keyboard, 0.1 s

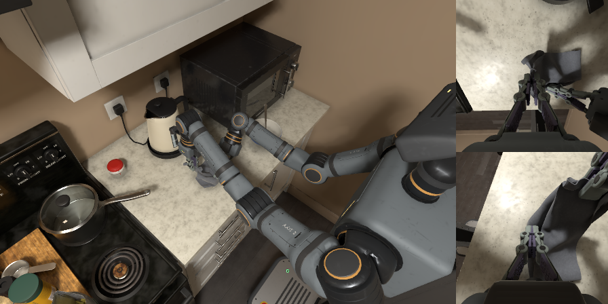R -5 866 590, -36 74 -57, -85 0 53, 0. L -98 800 584, 0 100 1, 64 -1 76, 4. Camera 1816, 3 78 63, 100 -4 0

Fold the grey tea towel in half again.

R> f6 s1 L> z2
